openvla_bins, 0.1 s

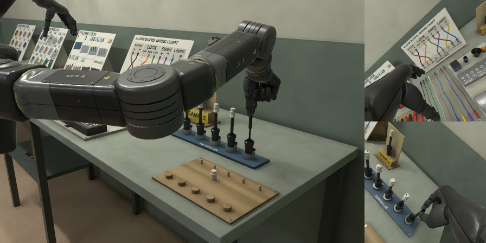R 180 -30 869, -6 92 40, 51 -31 80, 0, tips 16 37 124, 16 56 126, 6 44 66, -10 42 59, -21 40 54. L -467 -338 1280, 0 95 32, -74 22 -64, 96, tips 15 12 123, 21 -106 124, 4 -106 125, -13 -107 122, -28 -104 102. Base. Camera 1197, 0 -95 -32

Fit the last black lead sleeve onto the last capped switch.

128 131 129 128 128 128 1 128 128 128 128 128 128 128 128 128 128 128 128 128 128 128 128 128 128 128 128 128 255 128 128 128 128 128 128 128 128 128 128 128 128 128 128 128 128 128 128
